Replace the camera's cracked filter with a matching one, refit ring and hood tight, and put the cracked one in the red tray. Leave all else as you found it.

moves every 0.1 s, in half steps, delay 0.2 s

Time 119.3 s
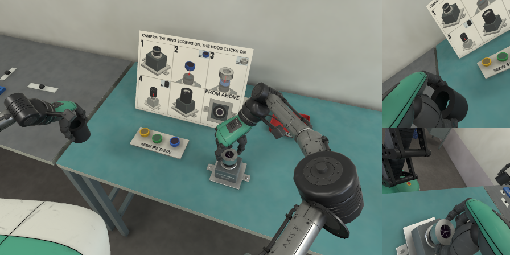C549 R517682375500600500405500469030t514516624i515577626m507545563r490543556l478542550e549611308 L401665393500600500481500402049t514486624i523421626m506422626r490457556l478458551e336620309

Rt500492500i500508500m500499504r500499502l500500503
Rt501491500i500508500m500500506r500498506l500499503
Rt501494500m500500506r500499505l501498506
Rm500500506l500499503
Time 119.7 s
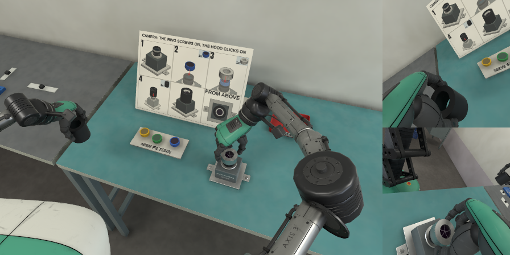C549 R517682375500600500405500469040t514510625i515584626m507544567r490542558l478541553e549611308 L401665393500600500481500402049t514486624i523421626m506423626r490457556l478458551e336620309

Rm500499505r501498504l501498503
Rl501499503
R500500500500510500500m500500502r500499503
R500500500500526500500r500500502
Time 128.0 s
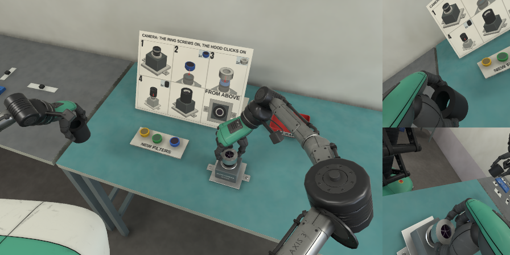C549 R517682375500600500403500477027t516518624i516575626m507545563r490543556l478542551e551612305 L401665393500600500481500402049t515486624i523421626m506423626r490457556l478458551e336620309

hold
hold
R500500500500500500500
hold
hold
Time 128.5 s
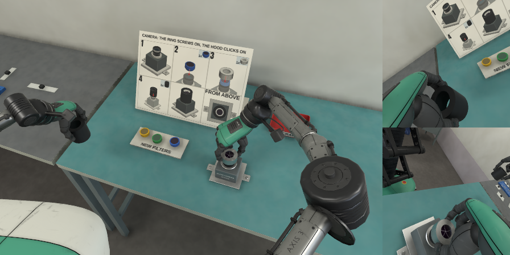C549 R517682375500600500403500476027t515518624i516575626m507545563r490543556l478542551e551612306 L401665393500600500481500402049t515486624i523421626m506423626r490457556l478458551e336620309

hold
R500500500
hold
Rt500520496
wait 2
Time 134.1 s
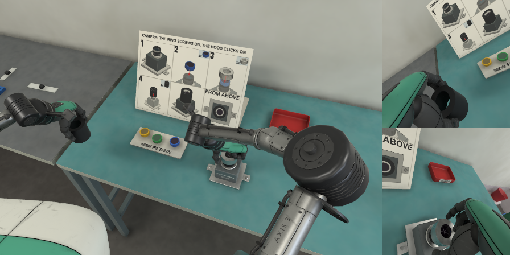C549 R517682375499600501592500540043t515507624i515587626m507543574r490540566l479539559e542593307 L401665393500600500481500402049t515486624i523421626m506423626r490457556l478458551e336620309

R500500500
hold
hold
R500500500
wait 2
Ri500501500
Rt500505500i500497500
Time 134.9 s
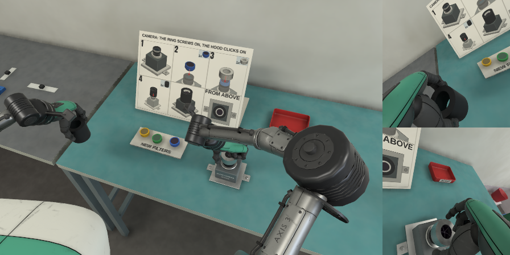C549 R517683375499600500591500540042t515508624i515587626m507543574r490540566l479539559e542593307 L401665393500600500481500402049t515486624i523421626m506423626r490457556l478458551e336620309

hold
Ri500496500
Rt500504500i500496500
Ri500496500
Rt500503500i500496500
Rt500503500i500495500
Rt500504500i500495500
Rt500504500i500495500
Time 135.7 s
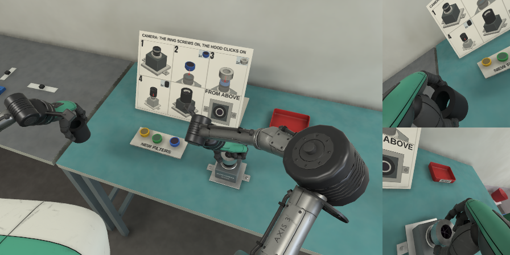C549 R517683375499600500591500540031t515515624i515579626m507543574r490540566l479539559e542593307 L401665393500600500481500402049t515486624i523421626m506423626r490457556l478458551e336620309

Rt500499500i499494500
Rt500504500i500494499
Rt501513498i501487497m500500498r500500498l500500498
Rt502522496i503480495m500500497r500500497l501500497
Rt502522495i503479495m500500497
R498500498500492500500t502523495i503478495m500500497r500500497l501501498
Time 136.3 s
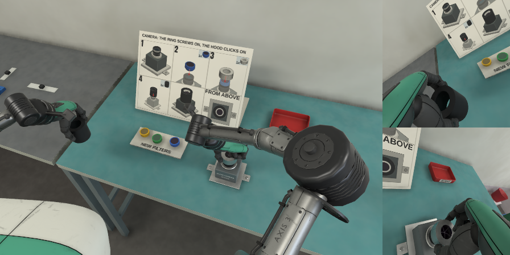C549 R517683375499600500591500541027t515517624i515574625m507543572r490540564l479539558e542593307 L401665393500600500481500402049t515486624i523421626m506423626r490457556l478458551e336620309

R500500498500480500500m500500497r500500497l500500498 Lt502459488i498523494
R500498498500462500500m500500497l500500498
R500498500500444500500i502477494m500500497r500500497l500500498
R500496500500434500500
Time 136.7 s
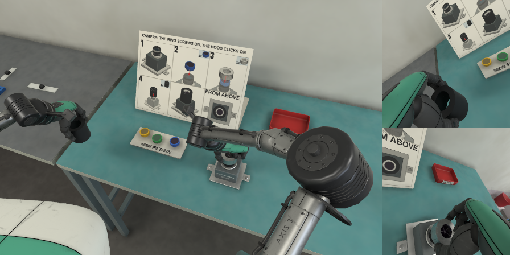C549 R517683375499600500585500552026t515518624i516575626m507544568r490540561l479540555e544592305 L401665393500600500481500402049t513486624i524421626m506423626r490457556l478458551e336620309

R500496498500432500500m500500497r500501497l500501498
R500496498500432500500
R500496498500430500500 Lt505458488
R500496498500430502500t499522495m500501498r500501498l500501499
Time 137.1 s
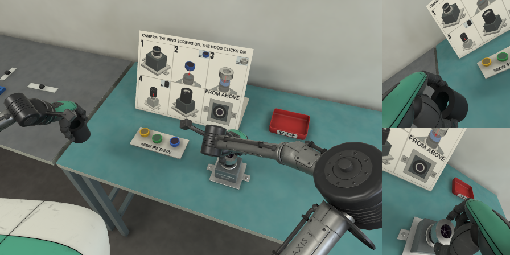C549 R517683375500600499553501585026t516518624i515574625m507544565r490541558l479541552e553593296 L401665394500600500481500402049t513487624i524422625m506423626r490457556l478458551e336620309

R500496498500430502500
R500494498500430502500
R500494498500430500500r499501499e523514468
R500494498500432500500
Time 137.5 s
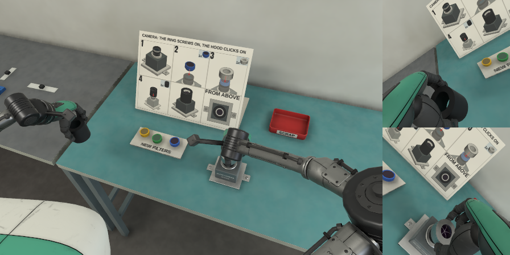C549 R517683375500600499507501600026t515518624i515575625m507545563r490542556l478541551e559596288 L401665394500600500481500402049t513487624i524422625m506423626r490457556l478458551e336620309

R502494498500434502500 Lt506458488
R502494500500434502500
R502494500500434502500
R502494500500434502500
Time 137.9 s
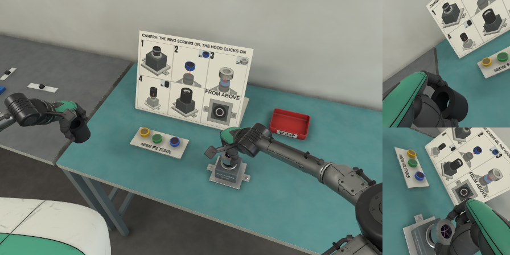C549 R517682375500600499462501592026t515518624i515575625m507545563r490542556l478542551e562599285 L401665394500600500481500402049t514487624i524422625m506423626r490457556l478458551e336620309

R502494500500432502500
R500494500500432502500
R500494500500430502500e487514531
R500492500500430500500
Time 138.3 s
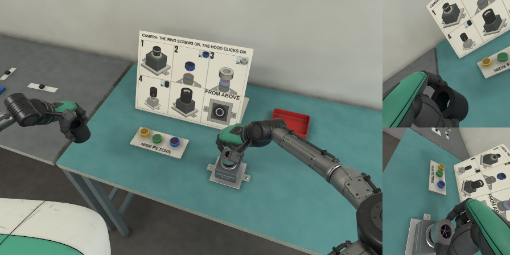C549 R517682375501600500424501565026t515518624i515575625m507545563r490542556l478542551e563608287 L401665394500600500481500402049t515487624i524422625m506423626r490457556l478458551e336620309

R500492500500430500500
R500492500498430500500
R502490500498430502500
R500492498498436502500
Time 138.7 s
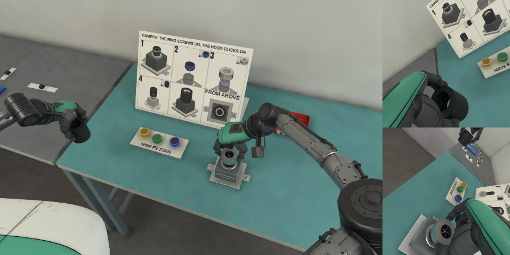C549 R517682375501600500403501523026t515518624i515575625m507545563r490542556l478542551e559609295 L401665394500600500481500402049t515487624i524422625m506423626r490457556l478458551e336620309

R500492498500450500500t499521495r500501500l500500499
R500492500500466500500
R500492500
hold
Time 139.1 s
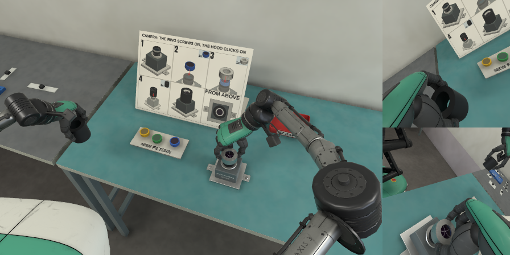C549 R517682375500600500401500487026t515519624i515575625m507545563r490543556l478542551e553611303 L401665394500600500481500402049t515487624i524422625m506423626r490457556l478458551e336620309

hold
hold
R500492500500500500500
hold
hold
R500498498
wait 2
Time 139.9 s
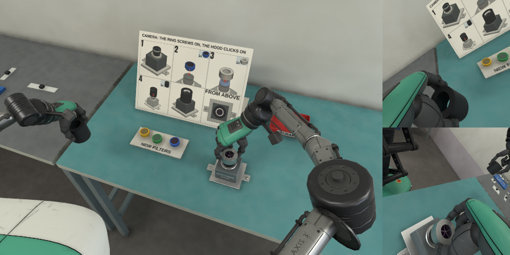C549 R517682375500600500401500485026t514519624i515575625m507545563r490543556l478542550e553611304 L401665394500600500481500402049t515487624i524422625m506423626r490457556l478458551e336620309

hold
R500498500
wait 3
Rt501516497i503482496
Rt500505499i501494499
Rt500499500i500501500
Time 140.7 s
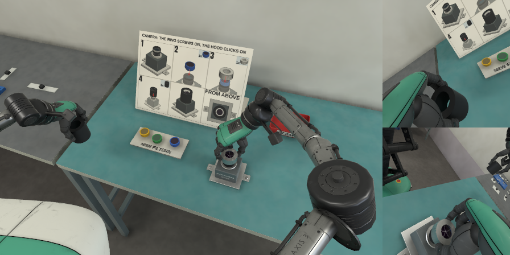C549 R517682375500600500401500485026t514519624i515575625m507545563r490543556l478542550e553611304 L401665393500600500481500402049t515487624i524422625m506423626r490457556l478458551e336620309

Rt500499500i499501500
Rt500498500i500501500
R500500498t500498500i500502500
Rt500495500i500505500m500500502r500499501l500499501
Rt501491500i500510500m500499506r500500503l501497503
Ri500508500m500498507r500498506l500499504
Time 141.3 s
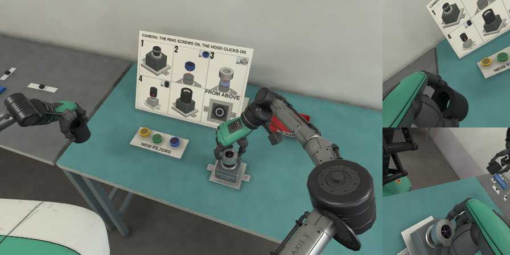C549 R517682374500600500401500485031t514515624i515578626m507545563r490543556l478542550e553611303 L401665393500600500481500402049t515487624i524422625m506423626r490457556l478458551e336620309

Ri500504500m500499507r500499503l501499503
Rm500500505r500497504l501500505
Rm500501504r500498504
R500498500500502500500
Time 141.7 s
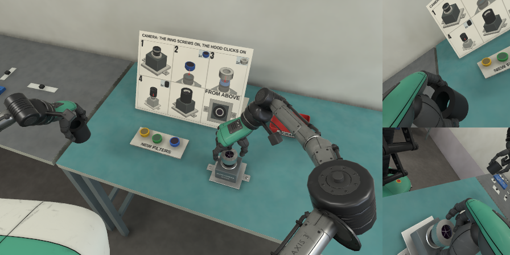C549 R517682374500600500401500485043t514507624i515587626m507543571r490541561l478539555e553611303 L401665393500600500481500402049t515487624i524422625m506423626r490457556l478458551e336620309

R500496502500516500500l500500502
R500492502500534500500r500501501e514478480
R500494500500556500500r500501501
R500496500500572500500r500501501
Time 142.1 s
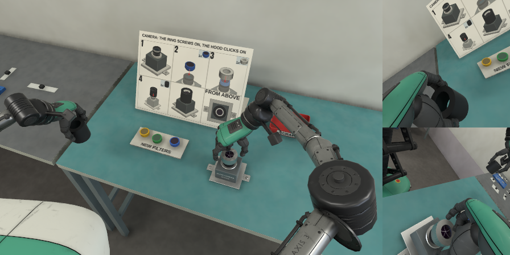C549 R517682375500600500400500492044t515506624i515586626m507544574r490539565l479539559e554610302 L401665394500600500481500402049t515487624i524422625m506423626r490457556l478458551e336620309

R502502498500580500500
R500500500500582500500
R500500498500584500500
R498500498502582500500
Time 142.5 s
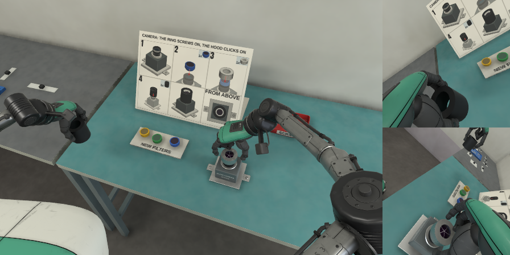C549 R517682375501600499408501540044t515506624i515586626m507544574r490540566l479539559e561606291 L401665393500600500481500402049t515487624i524422625m506423626r490457556l478458551e336619309

R496500498502580500500
R496500500500576500500e453398509
R498498500500560500500
R502498500500538500500
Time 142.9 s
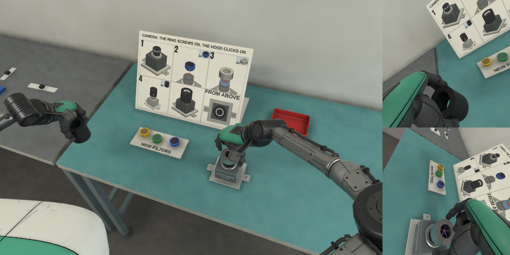C549 R516682375500600499444501583044t515506624i515586626m507544574r490540566l479539559e558593288 L401665393500600500481500402049t515487624i524422625m506423626r490457556l478458551e336619309

R502498500500524500500e446442520
R502500500500522500500e442450524
R502500500500522498500
R500498500500520498500e448462519
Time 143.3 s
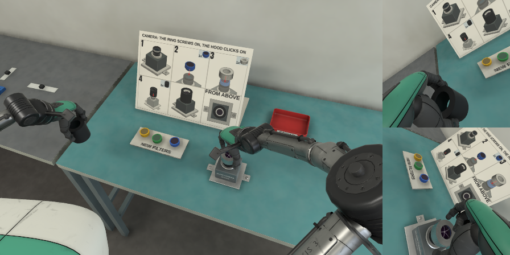C549 R517682375499600499467500595044t515506624i515586626m507544574r490540566l479539559e546579292 L401665393500600500481500402049t515487624i524422625m506423626r490457556l478458551e336620309

R498500498498520500500e486490505
R500500500500522502500
R500502500500538500500e564552479
R502500500500560500500e573570482
